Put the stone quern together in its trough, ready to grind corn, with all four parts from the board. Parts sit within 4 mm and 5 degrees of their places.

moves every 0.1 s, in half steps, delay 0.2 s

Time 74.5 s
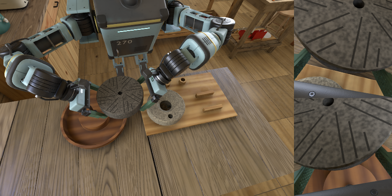C557 R462629323563576514521501402110e371605365 L495629330438576483473500596110e584590394

B499491500
B499490500
B498490500
B499490500
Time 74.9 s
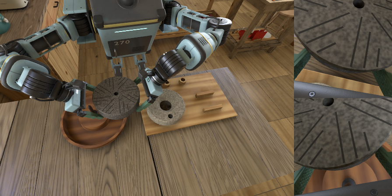C557 R457629322563576514521501402110e367605364 L490629329438576483473500596110e580590394

B499490500
B499490500
B499491500
B499493500
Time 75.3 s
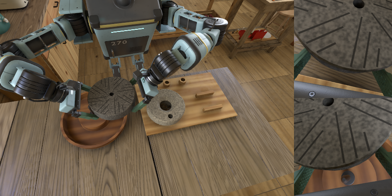C557 R453629321563576514521501402110e362605364 L486630329438576483473500596110e576590393

B499494500
B499495500
B500496500
hold
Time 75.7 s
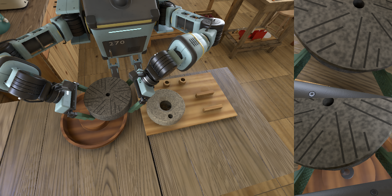C557 R451629321563576514521501402110e360605363 L484629328438576483473500596110e573590393

hold
B499499500
B499497500
B499495500
